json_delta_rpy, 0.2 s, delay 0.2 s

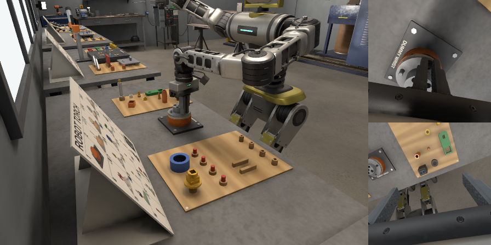R 367 -292 1141, 0 0 -100, -17 -99 0, 110. L 418 40 853, 2 1 -100, 95 32 2, 8. Base. Camera 814 836 1236, -40 -81 -44, -89 45 -2

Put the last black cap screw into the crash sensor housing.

{"left": {"position": {"x": 2.3, "y": 0.2, "z": -0.1}, "rotation": {"roll": -0.1, "pitch": 0.2, "yaw": -19.7}, "grip": 0.00}}
